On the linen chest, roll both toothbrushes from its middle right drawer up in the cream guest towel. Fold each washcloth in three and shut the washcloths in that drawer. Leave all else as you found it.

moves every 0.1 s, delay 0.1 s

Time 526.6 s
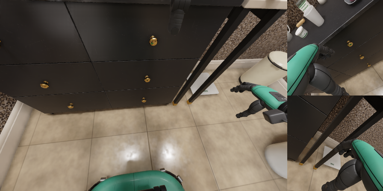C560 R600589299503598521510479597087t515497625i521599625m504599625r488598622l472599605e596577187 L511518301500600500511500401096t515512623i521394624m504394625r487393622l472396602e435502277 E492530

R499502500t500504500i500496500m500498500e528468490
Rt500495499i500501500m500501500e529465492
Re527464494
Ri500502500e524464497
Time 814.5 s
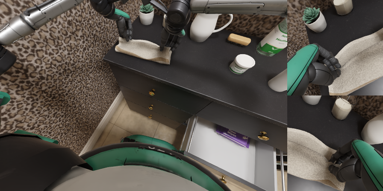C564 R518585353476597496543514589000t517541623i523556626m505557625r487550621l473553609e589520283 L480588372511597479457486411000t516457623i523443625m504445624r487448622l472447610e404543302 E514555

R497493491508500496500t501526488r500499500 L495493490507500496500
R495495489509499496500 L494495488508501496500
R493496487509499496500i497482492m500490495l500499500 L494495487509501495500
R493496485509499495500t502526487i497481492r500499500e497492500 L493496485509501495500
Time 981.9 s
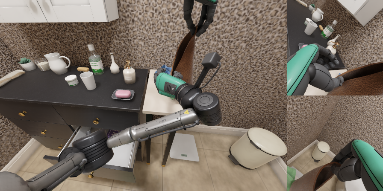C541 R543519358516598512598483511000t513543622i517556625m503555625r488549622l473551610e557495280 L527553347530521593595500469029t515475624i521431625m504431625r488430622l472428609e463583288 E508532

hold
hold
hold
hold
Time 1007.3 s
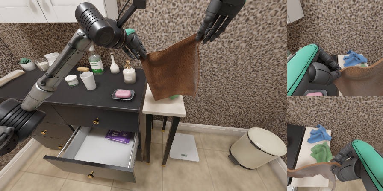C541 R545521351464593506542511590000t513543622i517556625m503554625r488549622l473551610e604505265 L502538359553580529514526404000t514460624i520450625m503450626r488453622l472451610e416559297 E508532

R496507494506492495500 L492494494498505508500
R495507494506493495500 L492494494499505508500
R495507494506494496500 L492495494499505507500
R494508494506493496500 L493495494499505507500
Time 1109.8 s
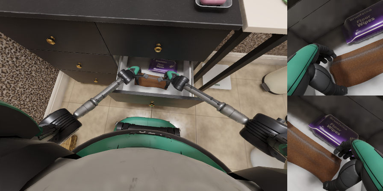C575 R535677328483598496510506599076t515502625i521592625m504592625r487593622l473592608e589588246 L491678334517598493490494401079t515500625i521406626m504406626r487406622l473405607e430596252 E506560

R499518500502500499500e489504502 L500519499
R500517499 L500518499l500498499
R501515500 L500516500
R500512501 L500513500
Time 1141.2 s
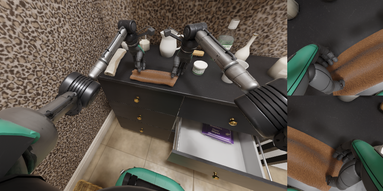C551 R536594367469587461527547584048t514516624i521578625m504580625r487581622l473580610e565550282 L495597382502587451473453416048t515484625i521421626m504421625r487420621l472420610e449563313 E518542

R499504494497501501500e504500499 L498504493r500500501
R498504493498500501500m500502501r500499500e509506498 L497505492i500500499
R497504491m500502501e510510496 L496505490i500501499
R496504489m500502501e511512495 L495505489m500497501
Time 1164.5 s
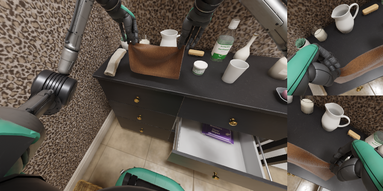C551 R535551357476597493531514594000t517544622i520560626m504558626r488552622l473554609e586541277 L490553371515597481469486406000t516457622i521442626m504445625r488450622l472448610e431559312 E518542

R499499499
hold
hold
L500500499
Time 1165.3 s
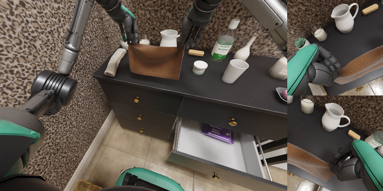C551 R534551356476597493531514594000t517544622i520560626m504558626r488552622l473554609e586541277 L490554371516597481469486406000t516457622i521442626m504445625r488450622l472448610e431560312 E518542

hold
B500494500
B500484500
B499472500
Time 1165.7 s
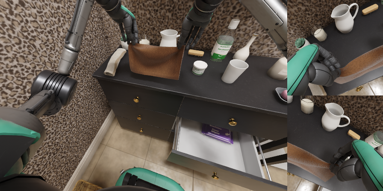C551 R534551356476597493531514594000t517544622i520560626m504558626r488552622l473554609e587541277 L490554371516597481469486406000t516457622i521442626m504445625r488450622l472448610e432560312 E518542

B499462500
B499453500
B499446501
B498440501
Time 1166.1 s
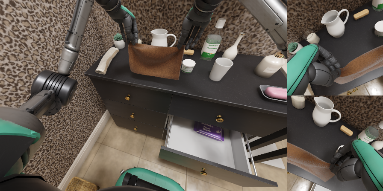C551 R534551356476597493531514594000t517544622i520560626m504558626r488552622l473554609e584541278 L490554371516597481469486406000t516457622i521442626m504445625r488450622l472448610e429560313 E518542

B498436500
L501499499 B498435500
B499436500
B499438500
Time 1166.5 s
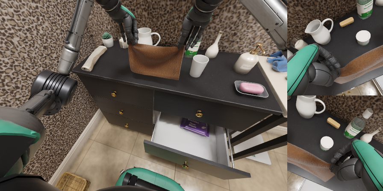C551 R534551356476597493531514594000t517544622i520560626m504558626r488552622l473554609e583541278 L490553371515597481469486406000t516457622i521442626m504445625r488450622l472448610e428560313 E518542

B499443500
B499450501
B499458500
B499468500
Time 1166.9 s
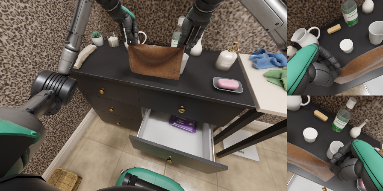C551 R534551356476597493531514594000t517544622i520560626m504558626r488552622l473554609e583541278 L490554371515597481469486406000t516457622i521442626m504445625r488450622l472448610e428560313 E518542

B499479500
hold
hold
hold
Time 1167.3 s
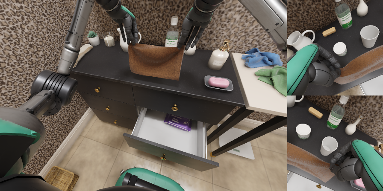C550 R534551356476597493531514594000t517544622i520560626m504558626r488552622l473554609e585541277 L490553371515597481469486406000t516457622i521442626m504445625r488450622l472448610e430560312 E518542

hold
hold
hold
hold
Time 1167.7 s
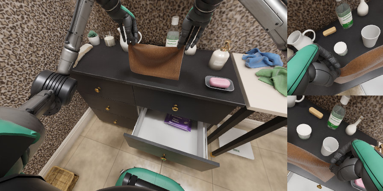C551 R534551356476597493531514594000t517544622i520560626m504558626r488552622l473554609e586541277 L490554371515597481469486406000t516457622i521442626m504445625r488450622l472448610e431560312 E518542

hold
E499501
E489516
E473541
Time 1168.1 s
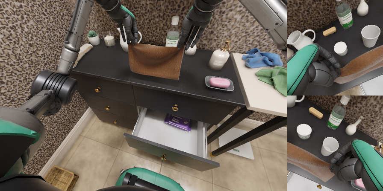C551 R534551356476597493530514594000t517544622i520560626m504558626r488552622l473554609e586541277 L490554371516597481469486406000t516457622i521442626m504445625r488450622l472448610e431560312 E518542

E457564
E453571
E464554
hold
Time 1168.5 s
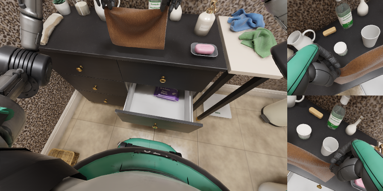C565 R514547364477597490515514598000t517544622i520560626m504558626r488552622l473554609e578537293 L468550371518597483484486402000t516457622i521442626m504445625r488450622l472448610e419556303 E509556

hold
hold
hold
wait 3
R502500494 L502499494
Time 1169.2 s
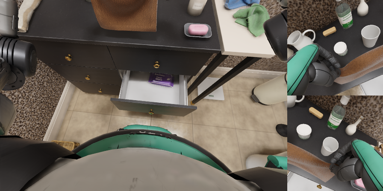C569 R508546365478597488511514598000t517544622i520560626m504558626r488552622l473554609e575536298 L462549371519597484489486402000t516457622i521442626m504445625r488450622l472448610e416555300 E506560

R505500487501500500500 L505499487501500500500e491501495
R509500479 L509500480502500500500e483499491
R511500474502500500500 L511500474502500500500e477496488
R513502469502500500500 L513501469502500500500e476494487
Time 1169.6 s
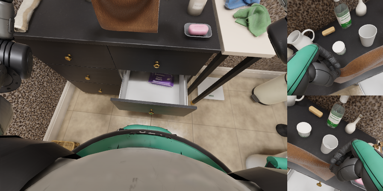C569 R510546361478597490511513599000t517544622i520560626m504558626r488552622l473554609e579538297 L464549366519597486489488401000t516457622i521442626m504445625r488450622l472448610e413555298 E506560

R515505467502500499500 L515502467502500499500e480497487
R516505468502500499500 L516503469502500499500e488502490
R516506471 L516504472502500499500e490501492
R516508475501500500500 L516506475502501500500e490498493
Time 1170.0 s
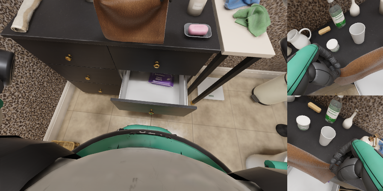C569 R516548348479598494511508599000t517544622i520560626m504558626r488552622l473554609e589543292 L469550353520597489489491401000t516457622i521442626m504445625r488450622l472448610e405554294 E506560

R515511478501499500500 L515508478e493499494
R516515479501499500500 L516514481501500499500e497505494
R517522480 L517521482501500499500
R517528482500500499500 L517528483
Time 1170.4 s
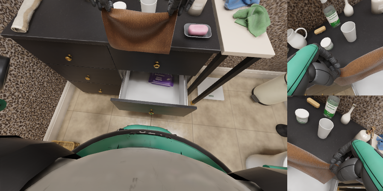C569 R523553339478598497511506599000t517544622i520560626m504558626r488552622l473554609e598548285 L476554344520598492489494401000t516457622i521442626m504445625r488450622l472448610e402555291 E506560

R516531483501500499500 L516532484501500500500
R514534485 L515535487
R513536487 L513536489501500500500
R511535491500500500500 L510536492
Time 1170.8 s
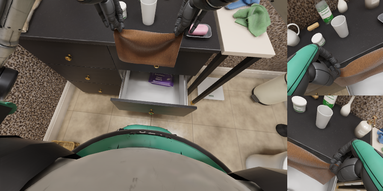C569 R529565332479598498511504599000t517545622i520560626m504558626r488552622l473554609e607554274 L483567337520598493489495401000t516457622i521442626m504445625r488450622l472448610e401561287 E506560

R508534494 L507535495
R506533496 L505533497e500515487
R505534497 L504532498
R505533498 L505533498
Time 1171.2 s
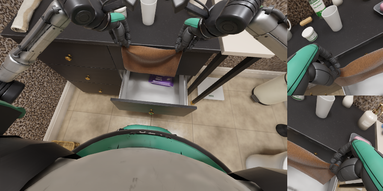C569 R533580329479598498511504599000t517544622i520560626m504558626r488552622l473554609e612558265 L486582335520598494489496401000t516457622i521442626m504445625r488450622l472448610e401567282 E506560

R504534498499500500500 L504533499
R504534498 L503534499499500500500
R504535498 L503535499
R503535498499500500500e503505489 L503535499
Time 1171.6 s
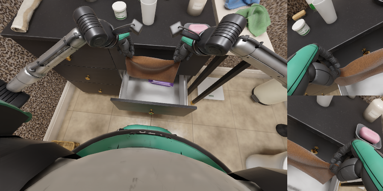C569 R535594329479598497511505599000t517544622i520560626m504558626r488552622l473554609e613562259 L488596334520598493489495401000t516457622i521442626m504445625r488450622l472448610e401571277 E506560

R503536498e501505491 L502535499500500500500
R503536498e500507492 L501536499499500500500
R502536498 L501536499
R501533499500500500500 L501533499
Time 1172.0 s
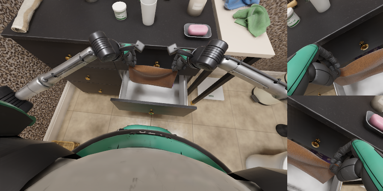C569 R536609328479598496511506599000t517544622i520560626m504558626r488552622l473554609e614565255 L489611334520598492489494401000t516457622i521442626m504445625r488450622l472448610e401575273 E506560

R501529499 L501528500500500500500
R501522499499500500500 L500522500
R501515499 L500515500
R500508500 L500508500
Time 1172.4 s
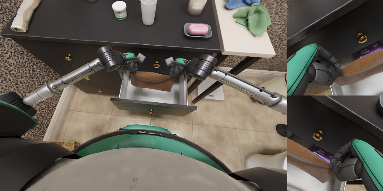C569 R536621328479598495511507599000t517544622i520560626m504558626r488552622l473554609e612568253 L489623333520597491489493401000t516457622i521442626m504445625r488450622l472448610e402578270 E506560

hold
hold
hold
hold
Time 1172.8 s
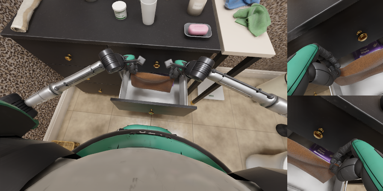C569 R536623328479598495511507599000t517544622i520560626m504558626r488552622l473554609e612569253 L489625333520597491489493401000t516457622i521442626m504445625r488450622l472448610e403578269 E506560

hold
R501499501 L500499500
hold
hold
hold
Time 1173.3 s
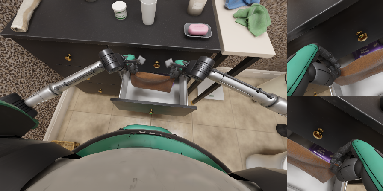C569 R536623328479598495511507599000t517544622i520560626m504558626r488552622l473554609e612569253 L489625334520598491489493401000t516457622i521442626m504445625r488450622l472448610e403578269 E506560

R500503499e499506497 L500502500
R500511499e495522492 L500510500e506519494
R499520499e491539488 L500520499499500501500e510536488
R499526499e489547487 L500527499e512544486
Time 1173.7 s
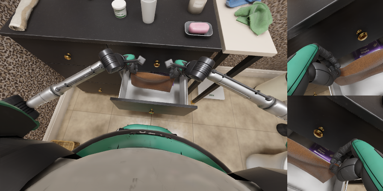C570 R536624327479598495511508599000t517544622i520560626m504558626r488552622l473554609e611570251 L489625333520598491489493401000t516457622i521442626m504445625r488450622l472448610e403578268 E506560

R499527500500499500500e488547487 L500527500e512542487
R499524500e488544488 L500525500e511539487
R498517500e488541490 L500518500e511537489
R499507501501500500500e488537492 L500508500e511533491
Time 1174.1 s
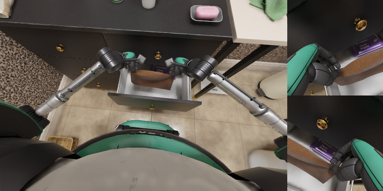C572 R536624322479598494511508599000t517544622i520560626m504558626r488552622l473554609e606578240 L489625327520598490489492401000t516457622i521442626m504445625r488450622l472448610e408585257 E506560

R499500501e490523494 L500500501501500500500e509520493
hold
L500498500
R500501499
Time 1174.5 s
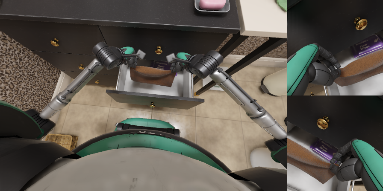C574 R535619320479598495511507599000t517544622i520560626m504558626r488552622l473554609e602583236 L489621326520598491489493401000t516457622i521442626m504445625r488450622l472448610e411589252 E506560

hold
hold
R500504501 L500504500
R500508501 L500508501
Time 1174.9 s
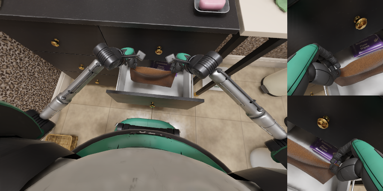C574 R535620320479598495511507599000t517544622i520560626m504558626r488552622l473554609e602583236 L488621326520598491489493401000t516457622i521442626m504445625r488450622l472448610e411589252 E506560

R500513501 L500513502
R500517502 L500517503
R501522504 L501522503499500500500
R501524504 L501525504
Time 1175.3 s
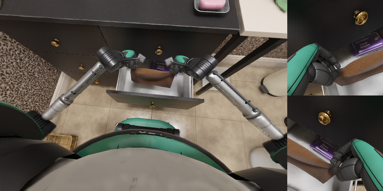C574 R535626321479598495511507599000t517544622i520560626m504558626r488552622l473554609e601584235 L489627327520598491489493401000t516457622i521442626m504445625r488450622l472448610e412589251 E506560

R500525504 L501526504
R500525504 L500525504
R501526504500500500500 L500525504
R501525504 L500525504499500500500
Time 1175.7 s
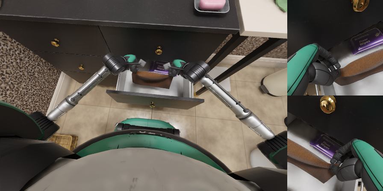C574 R536637324479598495511508599000t517544622i520560626m504558626r488552622l473554609e598586235 L489638329520598490489492401000t516457622i521442626m504445625r488450622l472448610e414591250 E506560

R501522504 L500523503
R501519503500500500500 L500520503
R500515502r500499500 L500515502
R500510501 L500510502
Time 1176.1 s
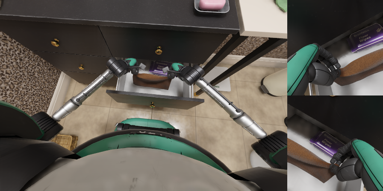C574 R536646325479598494511508599000t517544622i520560626m504558626r488552622l473554609e596587235 L489647330520597489489491401000t516457622i521442626m504445625r488450622l472448610e416592250 E506560

R500505501 L500505501
hold
hold
hold
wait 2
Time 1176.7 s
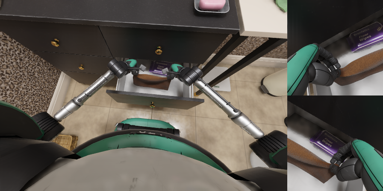C574 R536648325479598494511508599000t517544622i520560626m504558626r488551622l473554609e595588235 L489649330520597489489491401000t516457622i521442626m504445625r488450622l472448610e417592250 E506560

hold
R500500502 L500501502
R501502504 L501502505
R501504507501500500500 L501504507501500500500
R501506508 L501505508
R501507507502500500500 L501507507502500500500
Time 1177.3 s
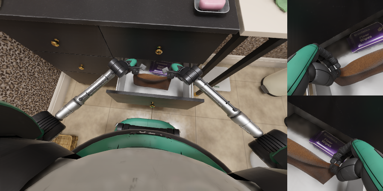C574 R536649327479598495511508599000t517544622i520560626m504558626r488551622l473554609e594588236 L489650332520597490489492401000t516457622i521442626m504445625r488450622l472448610e418592251 E506560

R501508505502500500500 L501508506
R500510503 L500509503
R500510500500500500500 L500510500
R499510496499500500500 L499511496499500500500
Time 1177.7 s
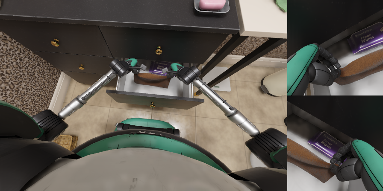C574 R536652330479598497511506599000t517544622i520560626m504558626r488551622l473554609e592589237 L490654335520598491489493401000t516457622i521442626m504445625r488450622l472448610e420593252 E506560

R500511494498500500500 L499511493
R500511493e501500500 L499510492498500500500
R499510492498500500500 L499510492498500500500
R499508491497500500500t502523488 L499509492497500500500
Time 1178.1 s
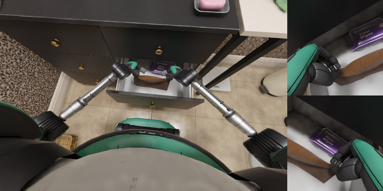C574 R536657328478598495511508599000t517544622i520560626m504558626r488551622l473554609e592590236 L489658332520597490489492401000t516457622i521442626m504445625r488450622l472448610e420593251 E506560

R499507490497500501500 L499507491497500500500
R499507490497500501500 L499506490497500500500
R499507489497500500500 L499507489497500501500
R499506490497500500500 L499507489497500501500
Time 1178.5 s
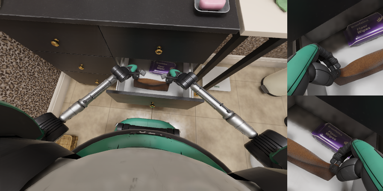C574 R536660324478597491511512599000t517544622i520560626m504558626r488551622l473554609e592590235 L489662328520597486489488401000t516457622i521442626m504445625r488450622l472448610e420593250 E506560

R499506490497500500500 L499507490497500500500
R499507490497500500500 L499507491497500500500
R499508490496500500500 L499508491496500501500
R499508490495500501500 L499508490496500501500e498499502
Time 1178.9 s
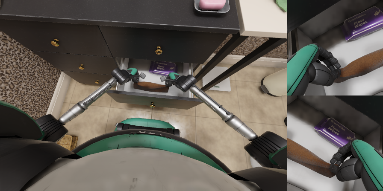C574 R535663319478597487511516598000t517544622i520560626m504558626r488551622l473554609e592590234 L488665324519596482489483402000t516457622i521442626m504445625r488450622l472448610e420594248 E506560

R500508491496500501500 L499508491496500500500e498499502
R500508491496500500500 L498508492496500500500
R499509491496500500500 L499509492495500500500
R499509493496500500500 L500509492495500501500
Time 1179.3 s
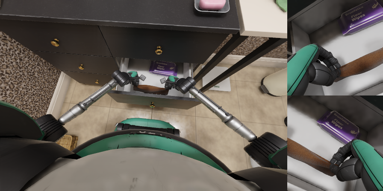C574 R535667315477595481511522597000t517544622i520560626m504558626r488551622l473554609e592590233 L488668320518595476489478403000t516457622i521442626m504445625r488450622l472448610e419593248 E506560

R500510493496500501500 L500509493496500501500
R500509494495500501500 L499510494496500500500
R500510494495500500500 L499511494496500500500
R499509496496500500500 L499510495496500500500
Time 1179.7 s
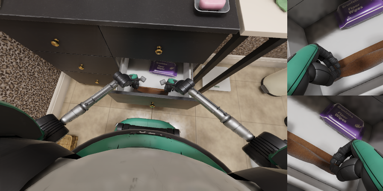C574 R534671312476594475510528595000t517544622i520560626m504558626r488551622l473554609e591591234 L488672317518594470489471405000t516457623i521442626m504445625r488450622l472448610e420594249 E506560

R500509496497500500500 L500508496496500501500
R500507497498500500500 L500506497
R500505498498500500500 L500505498498500500500
hold
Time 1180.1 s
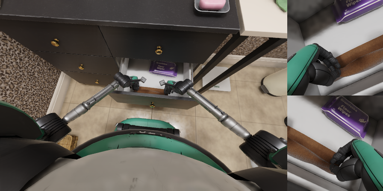C574 R534675310476592470510533594000t517544622i520560626m504558626r488551622l473554609e589591235 L488676315517592465490466406000t516457623i521442626m504445625r488450622l472448610e422594250 E506560

hold
hold
R501500501 L500500502
R501500503 L500500503
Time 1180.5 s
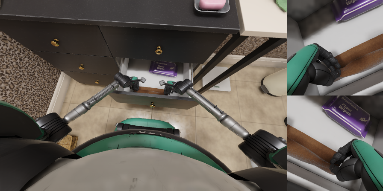C574 R534675310476592469510534593000t517544622i520560626m504558626r488551622l473554609e589591235 L487677315517592464490465407000t516457623i521442626m504445625r488450622l472448610e422594250 E506560

R501500506499501500500 L501500505499500500500
R501500508 L501501507
R501501509499500500500 L501501509499500500500
R501502510498500500500 L501502509498500500500
